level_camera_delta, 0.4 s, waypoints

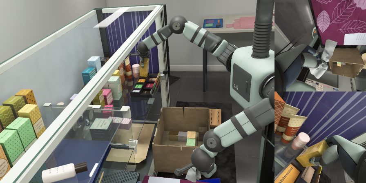R -32 667 1640, -7 97 23, 20 -22 96, 46, tips 16 8 105, 17 67 105, 3 66 106, -11 66 102. L 142 733 782, -22 36 91, -60 -78 17, 0, tips 10 -36 104, 19 -41 105, 3 -42 107, -10 -38 102. Base. Camera 1093, -5 46 88, 99 11 0

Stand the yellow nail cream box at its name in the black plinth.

R503504496499500499485t499535491i500479496m500489497r500497499 Lt507473485i497518491m502513493r500500500 B500500500
